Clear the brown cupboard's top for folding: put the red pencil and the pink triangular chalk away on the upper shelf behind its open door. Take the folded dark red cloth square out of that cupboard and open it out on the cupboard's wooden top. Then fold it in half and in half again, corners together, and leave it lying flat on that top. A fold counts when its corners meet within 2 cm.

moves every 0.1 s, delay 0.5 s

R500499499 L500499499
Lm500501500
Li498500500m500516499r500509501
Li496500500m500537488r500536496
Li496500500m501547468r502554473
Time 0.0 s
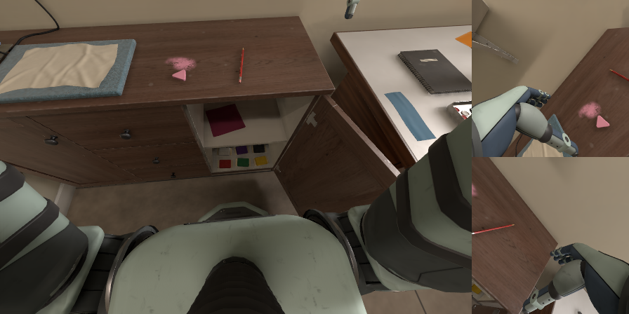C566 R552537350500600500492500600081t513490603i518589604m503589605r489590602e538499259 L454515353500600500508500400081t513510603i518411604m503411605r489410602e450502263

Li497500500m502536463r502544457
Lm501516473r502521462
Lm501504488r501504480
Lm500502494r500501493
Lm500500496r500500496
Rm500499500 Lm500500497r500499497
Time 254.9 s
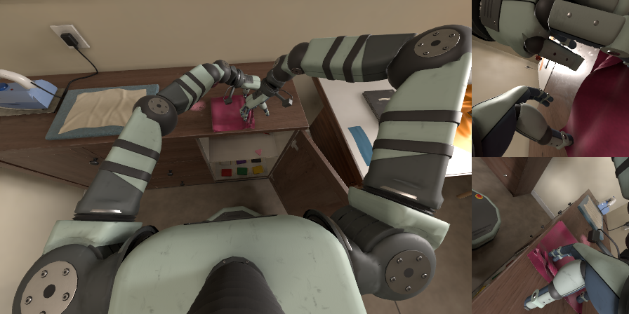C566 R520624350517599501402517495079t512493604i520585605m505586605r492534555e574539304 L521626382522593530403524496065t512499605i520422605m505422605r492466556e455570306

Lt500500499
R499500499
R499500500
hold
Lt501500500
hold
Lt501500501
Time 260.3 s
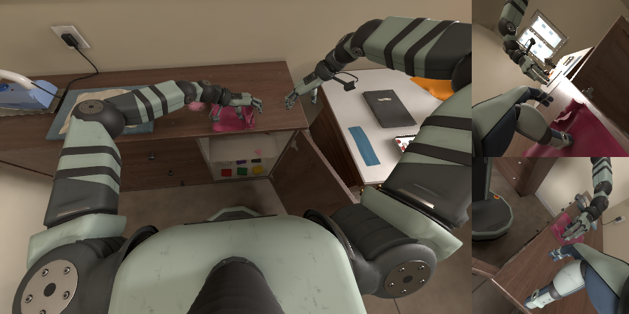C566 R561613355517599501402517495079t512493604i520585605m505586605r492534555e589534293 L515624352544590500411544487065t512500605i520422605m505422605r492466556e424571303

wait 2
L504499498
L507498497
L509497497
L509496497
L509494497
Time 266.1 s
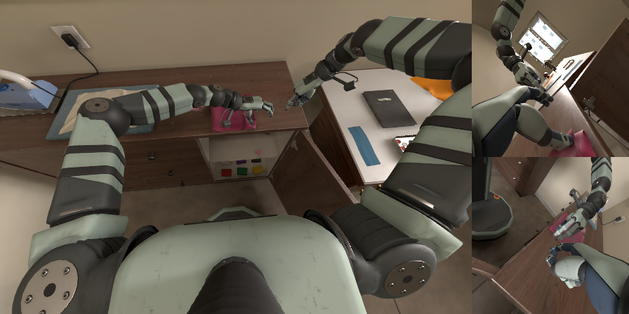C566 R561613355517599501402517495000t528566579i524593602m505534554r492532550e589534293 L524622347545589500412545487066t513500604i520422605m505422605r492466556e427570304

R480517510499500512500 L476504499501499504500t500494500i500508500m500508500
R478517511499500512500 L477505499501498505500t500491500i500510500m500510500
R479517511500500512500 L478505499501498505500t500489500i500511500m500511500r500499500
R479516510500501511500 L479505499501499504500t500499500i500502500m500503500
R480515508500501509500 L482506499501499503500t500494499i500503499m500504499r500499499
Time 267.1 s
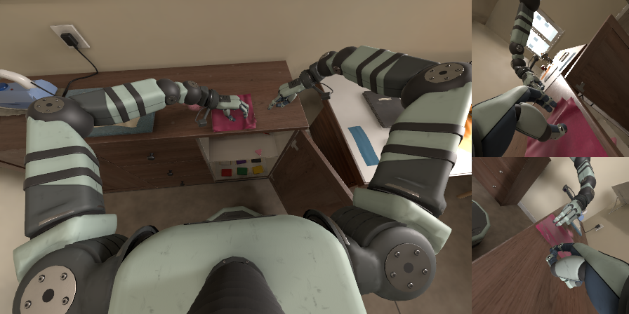C566 R546625363489599499401489496000t528566579i524593602m505534554r492532549e589551301 L502622348536593504408536485034t513484605i520437606m505437605r492466555e412564299

Li500501500m500501500
R499500499 Lt500495499i500503500m500504499r500500499
Lt500500501i500501500m500501500r500500501
Lt500497500i500502500m500502500r500501500
R501498497501501500500 Lt500502500i500499500m500499500r500500501
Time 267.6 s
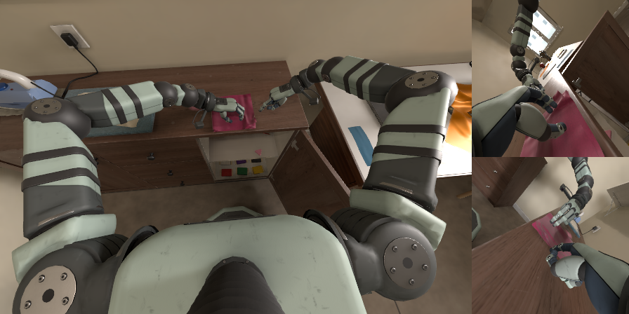C566 R539629364485599500401485495000t528566579i524593602m505534554r492532549e587556304 L500625348534594505407534484025t513479604i520441605m505441605r492466555e411564298

R502496493502503499500 Lt500501500m500499500
R504493487505506498500 L500499499
R504489480507509497500
R503488475509511497500e531488473
R501490473508511497500e529492473 L499500497
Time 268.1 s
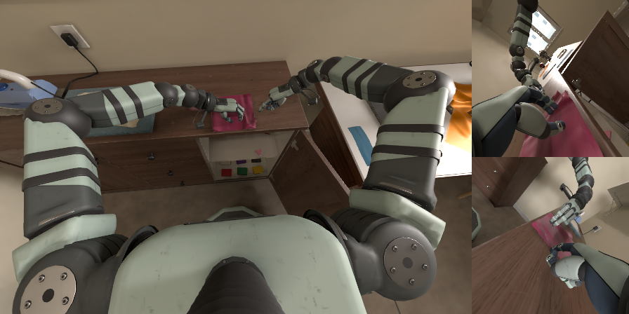C566 R538629364485599499401485495000t528566579i524593602m505534554r492532549e587556304 L500625348534594505407534484021t513478604i520444605m505444605r492466555e411564298

R499492472507509496500e524495476 L499500496
R496494472507508496500 L498500495
R493496473506507496500 L498499495
R491498475505507497500 L499499496
R489500480504506497500 L499499497
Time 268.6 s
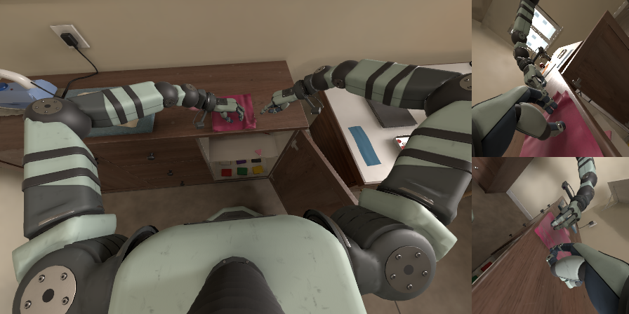C566 R540625356490599512401489508000t528566579i524593602m505534554r492532549e598550295 L500625348534594505407534484023t512479604i520443605m505443605r492466556e411564298

R486502487 L499500497
R485504492
R487506495500500500500 L499500499
R491505497
R495504498
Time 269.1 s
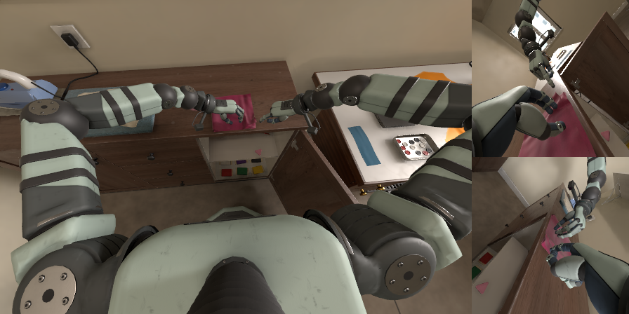C566 R538624343499597524403494521000t528566579i524593602m505534554r492532549e608549284 L500625346534594505407534484024t512479604i520443605m505443605r492466556e410564298

R497502498
R499501499
hold
hold
hold
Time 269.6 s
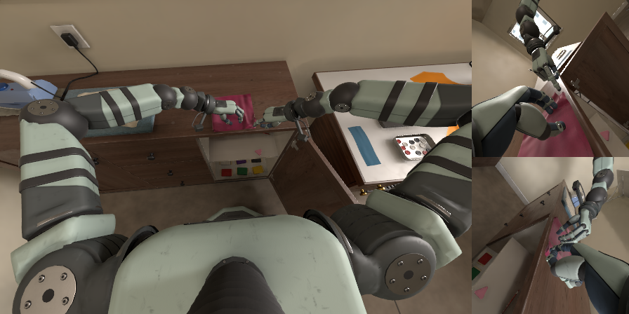C566 R532626340501597525403495523000t528566579i524593602m505534554r492532549e606548286 L499625346534594505407534484024t512479604i520443605m505443605r492466556e410564297

R499501499 L500501499
R499502499 L500502499
R499503499 L499503499
R499503499 L499503499
R499503499 L499503499
R499502499
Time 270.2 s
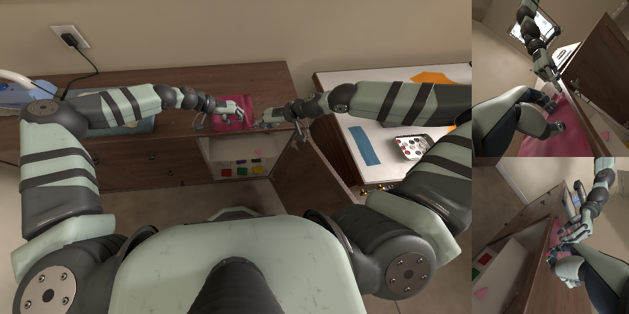C566 R531627340500597525403495523000t528566579i524593602m505534554r492532549e605548287 L499625346534594505407534484024t512479604i520443605m505443605r492466556e410564297

R499501499 L500501498
hold
hold
Lt500501500
hold
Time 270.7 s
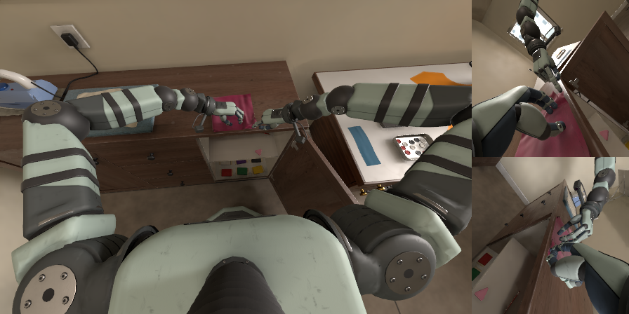C566 R531629340500597525403495523000t528566579i524593602m505534554r492532549e605549288 L499627346534594505407534484023t513479604i520443605m505443605r492466556e410565298

hold
R500500499 Lt501502500
hold
R500501499
R499501499
R499501499 Lt501502501
hold
R500500499i500499500
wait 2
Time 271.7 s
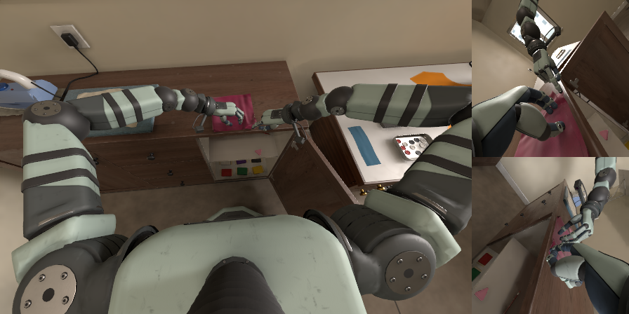C566 R531629340500597525403495523000t528566579i524593602m505534554r492532549e605549288 L499627345534594505407534484023t512479604i520443605m505443605r492466556e410565298

hold
R500501499
L499500499
L498500499
Ri500498501 L497500499
L497499499t501503500
Le497505499
L498500498
L498500498
Ri500497501 L497499498
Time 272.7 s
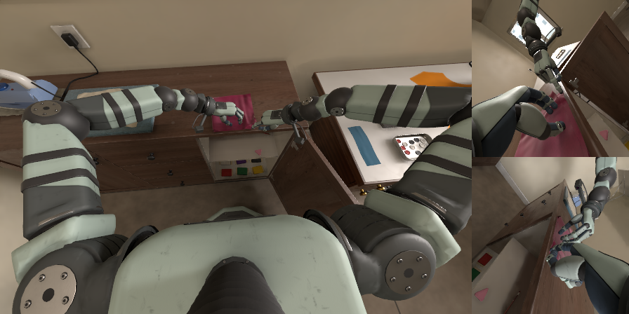C566 R531630340500597525403494523000t528566579i524593601m505534554r492532549e605550288 L499627346534594505407534484023t512478605i520443605m505443605r492466556e410565298

Lt500502501
Ri501497501
Lt500501501
R500501499
hold
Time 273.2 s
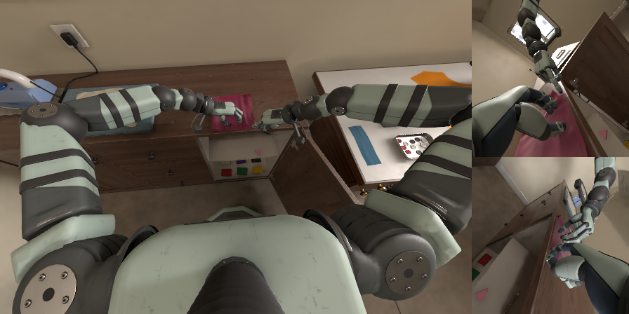C566 R531629340500597525403494523000t528566579i524593602m505534554r492532549e605550288 L498626345534594505407534484024t513479604i520443605m505443605r492466556e408565297

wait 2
L499501499
L498501499t499501499
L497501499
L496501499
L496500499
Ri500497502 L496500499
L497500499
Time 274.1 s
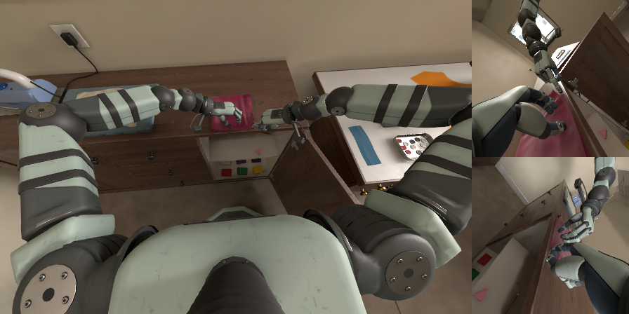C566 R531629340500597525403494523000t528566579i524593602m505534554r492532549e605550288 L498626345534594505407534484024t513479605i520443605m505443605r492466556e408565297

L497500499
L497500499t499503501
Ri501498500
R500501499
hold
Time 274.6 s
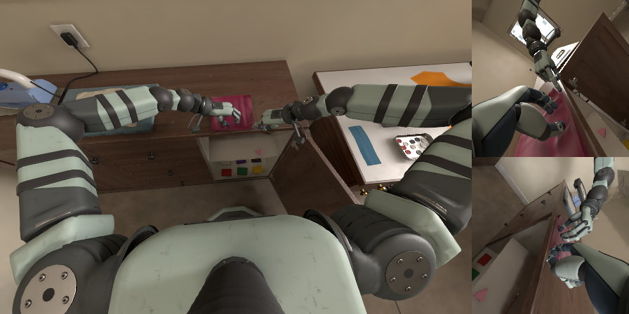C566 R531629340500597525403494523000t528566579i524593602m505534554r492532549e605550288 L496626345534594505407534484023t513478604i520443605m505443605r492466556e407565296

hold
R501496499i501497501
R503491498 Lt500504501
R505486498i500499500
R506484497i499501499
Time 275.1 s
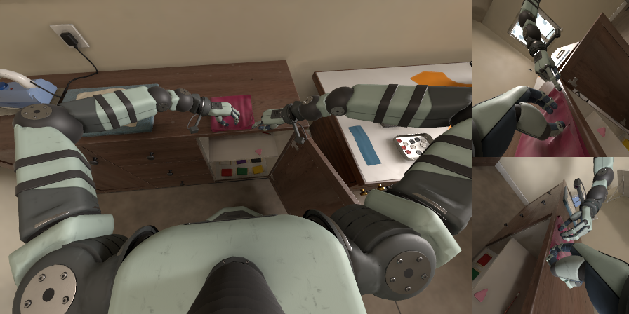C566 R531629340500597525403494523000t528566579i524592602m505534554r492532549e605550288 L495626345534594505407534484023t512478604i520443605m505443605r492466556e406565296

R502483499i499502499
R496485501
R489491503
R484497504i500501500
R485503503 Lt499504500
R489507501
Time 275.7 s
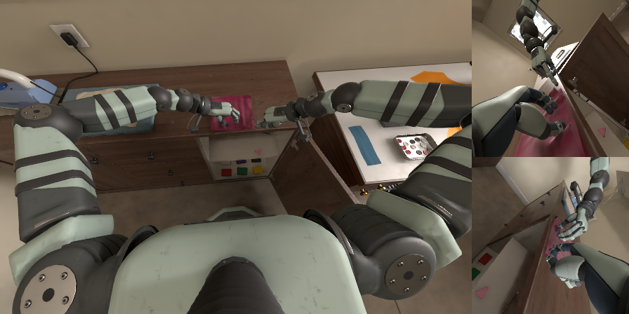C566 R533624340500597525403494523000t528566579i525590602m505534554r492532549e607548285 L495626345534594505407534484023t513478605i520443605m505443605r492466556e406565296

R496509499
R501508499
R504507499
R506507500 Lt500504501
R506507500
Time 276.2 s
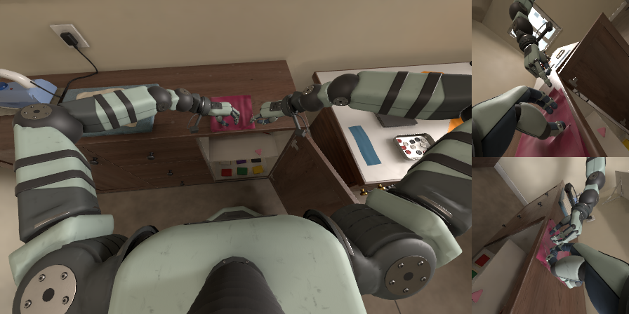C566 R528621341501597525403495523000t528566579i524592602m505534554r492532549e603545288 L495626345534594505407534484023t513478605i520443605m505443605r492466556e407565296

R506508499
R503507499
R501506500
hold
R500501500
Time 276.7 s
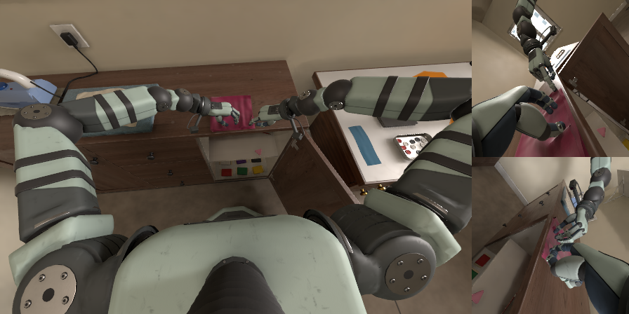C566 R528625342500597525403495523000t528566579i524593602m505534554r492532549e603547289 L495626345534594505407534484024t512479604i520443605m505443605r492466556e406565296

hold
R500501499
Ri500499501
hold
Ri500498501
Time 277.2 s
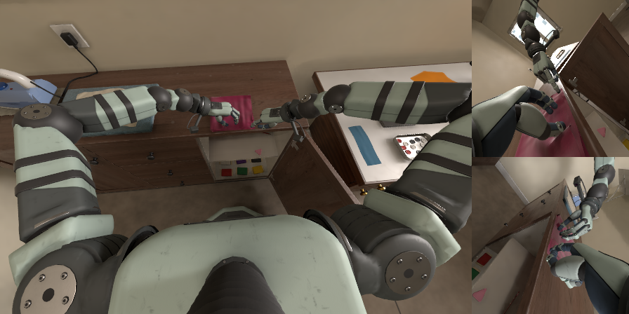C566 R530629342500597525403494523000t528566579i524593602m505534554r492532549e603548289 L495626345534594505407534484024t512479605i520443605m505443605r492466556e406565296

hold
hold
Ri500498500
hold
Ri501498500
Ri501497501
hold
hold
Lt500503500
hold
hold
hold
Ri500497502
hold
Ri500496502
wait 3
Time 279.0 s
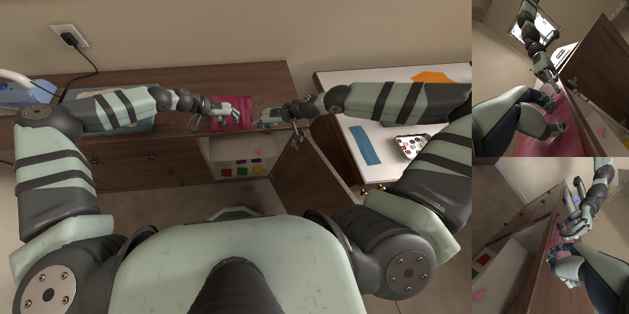C566 R530629342500597525403494523000t528566579i524593601m505534554r492532549e603549289 L495626345534594505407534484024t513479604i520443605m505443605r492466556e407565296

Ri500497501
Lt500504501
Ri500497500 L499501498
hold
L498500498
L498500499t501504501
R500501499 L498500499
L498500499
L498501499
L498501498
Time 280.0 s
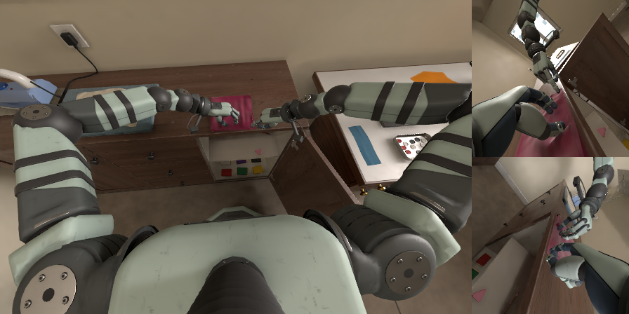C566 R530629342500597525403494523000t528566579i524592602m505534554r492532549e604549289 L495626345534594505407534484023t512479604i520443605m505443605r492466556e406565296

Ri501497502
hold
L499501499
R500502499 Lt500505500
hold
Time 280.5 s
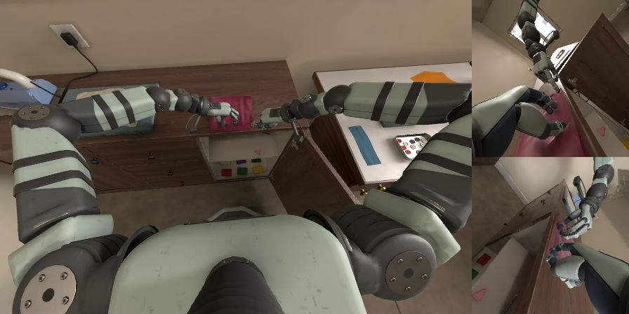C566 R530629342500597525403494523000t528566579i524592601m505534554r492532549e603549289 L494626345534594505407534484023t513478605i520443605m505443605r492466556e406565295

R500501499
Lt499506501
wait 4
Ri500497500 Lt499506501
hold
Lt499507501
Ri500497501
R500501499
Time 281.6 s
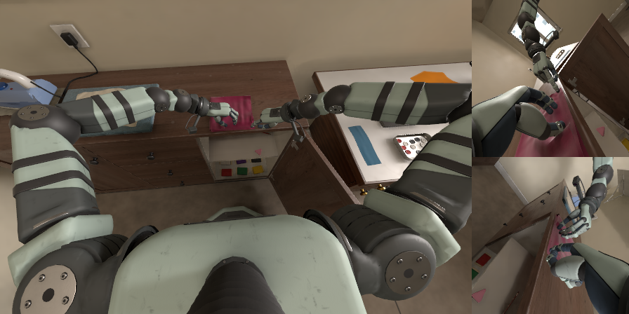C566 R530629342500597525403494523000t528566579i524592602m505534554r492532549e603549289 L494626345534594505407534484023t513478604i520443605m505443605r492466556e405565295

hold
hold
hold
Lt499507501
Ri500497502
hold
Ri500496502
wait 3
Ri501497501
hold
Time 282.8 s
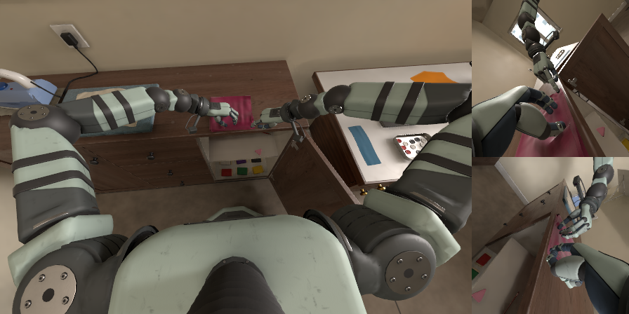C566 R530629342500597525403494523000t528566579i524593602m505534554r492532549e603549290 L494626345534594505407534484024t513479605i520443605m505443605r492466556e405565295

hold
hold
Lt499507500
hold
hold
hold
R500501499
Ri500497500 Lt500507501
hold
hold
Lt499506501
hold
R500501499i500497502
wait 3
Ri501496501
Lt500506501
hold
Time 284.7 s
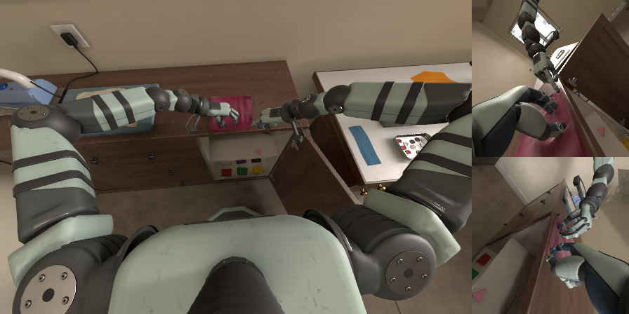C566 R530629342500597525403494523000t528566579i524593601m505534554r492532549e603549290 L494626345534594505407534484024t513479604i520443605m505443605r492466556e405565295

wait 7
Ri500496502
hold
hold
hold
Lt499506501
R500501500
hold
hold
hold
hold
Ri500497501
hold
hold
L499500499t500506501
R500501499 L499498499i500499500m500499500
Ri500497500 L499494500500499500500t500510501i500496500m500496500
L498490501500497501500t500506500i500499500m500499500
L497486502500492502500t500505500i500497500m500497500
L495485503499487504500t500498499m500498500
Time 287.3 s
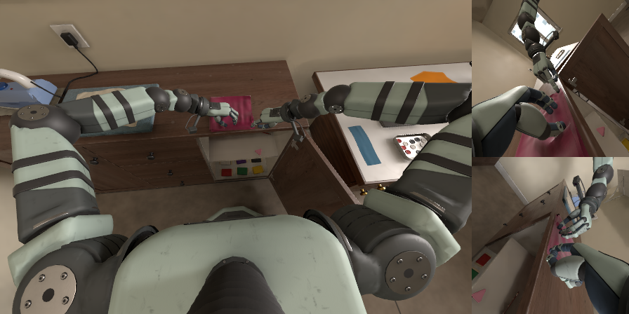C566 R530629342500597525403494523000t528566579i524592602m505534554r492532549e603549290 L494626345534594505407534484024t513479605i520443605m505443605r492466556e406565295

L493487503498484505500t500498499i500496500m500496500
L492489504498483505500
R500501499i500498502 L492493504497482504500t500501500i500497500m500497500
L491496504497481503500t500501500m500497500
L491499504497481503500t500504500i500497500m500496500
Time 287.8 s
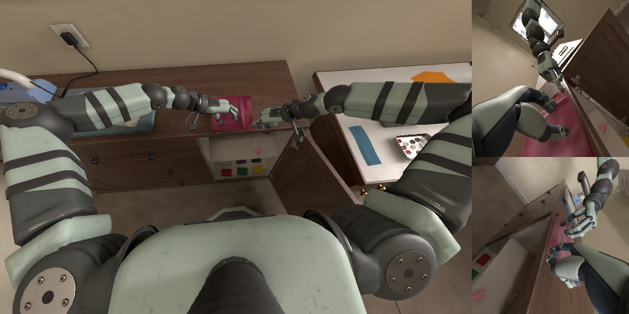C566 R530629342500597525403494523000t528566579i524592601m505534554r492532549e604549289 L493622345531595507408532477035t512487605i520440605m505440605r492466556e405562294

L492500504497481503500t500502500e501499501
L493502504496481502500t500503500i500497500e504498503
L492502504496480502500t500501500m500499500e505496503
Ri501498500 L492501503497481503500t500503500i500497500m500498500
R500501499 L492501502497481503500i500498500
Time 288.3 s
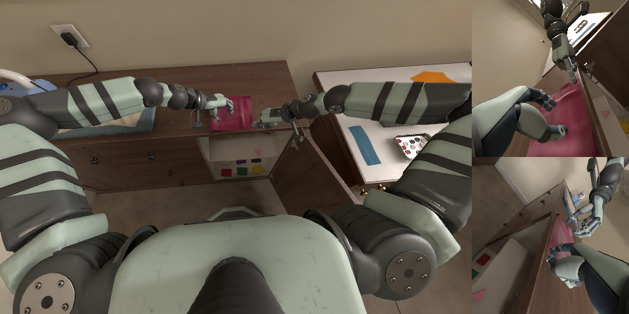C566 R530629342500597525403494523000t528566579i524592602m505534554r492532549e603549289 L488618348521597511419523447038t512486605i520436605m505435605r492466556e403556292

L493502503496481502500t500504500i500497500m500497500
L493501503496481502500t500502500i500499500
Ri500499500 L493501503496481503500t500503500i500497500m500497500
L492501503496481503500i500499500
Ri500499501 L492501504497481503500t500503500i500497500m500497500
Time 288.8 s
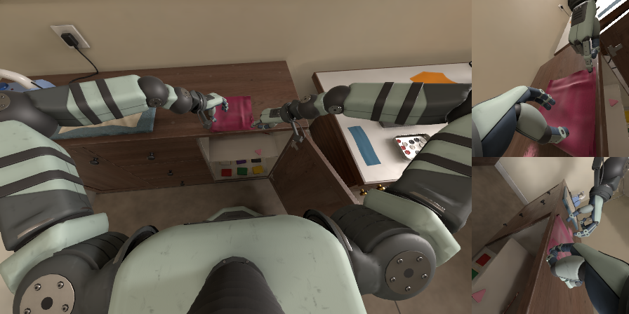C566 R530629342500597525403494523000t528566579i524592602m505534554r492532549e603549290 L484620350512599510441516421045t512489605i520432605m505432605r492466556e404555293

L492501504497480502500t500506500i500494500m500494500
L492502503497482502500t500509500i500491500m500492500
L493504503497485502500t500510500i500490500m500491500
L494509502497489502500i500494500e513506507
L497513501498493501500
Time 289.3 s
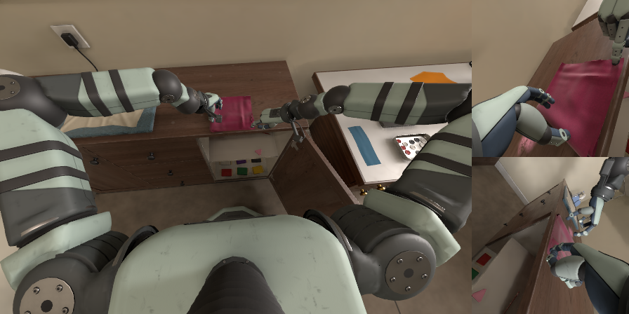C566 R530629342500597525403494523000t528566579i524592601m505534554r492532549e603549290 L480621352505600506471507405052t512493605i520429605m505428605r492466556e412550296

L499513500
L499511499
R500501499 L499508499
Ri501498500 L500505499
hold
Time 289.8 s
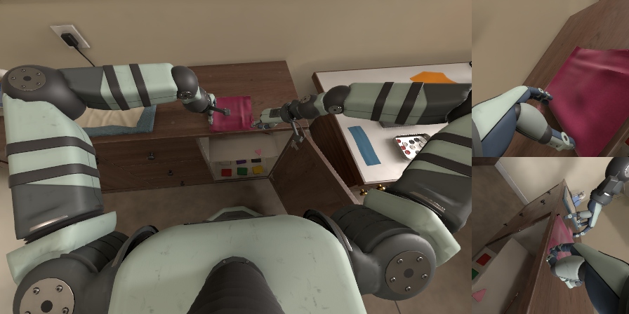C566 R530629342500597525403494523000t528566579i524593602m505534554r492532549e603549290 L476624354501600502498502400074t512504605i520417605m506418605r492466556e421549300

hold
Lt501499500
hold
hold
hold
